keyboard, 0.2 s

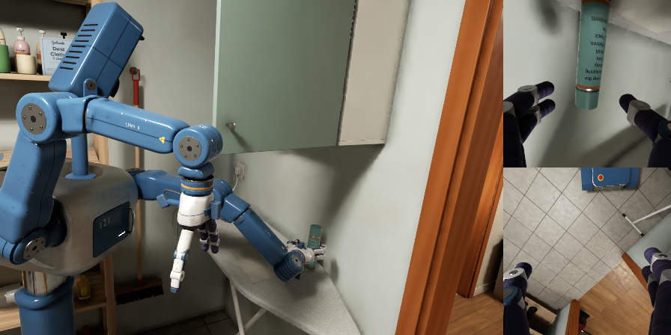R -86 359 594, 0 100 0, 29 0 96, 126, tips 0 -75 146, 12 74 147, -12 74 147. L 252 588 1137, 43 13 89, -90 1 44, 76, tips 0 47 145, 12 -46 147, -12 -46 147. Camera 1601, 2 26 97, 100 -7 0

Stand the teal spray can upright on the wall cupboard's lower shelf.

L> a1
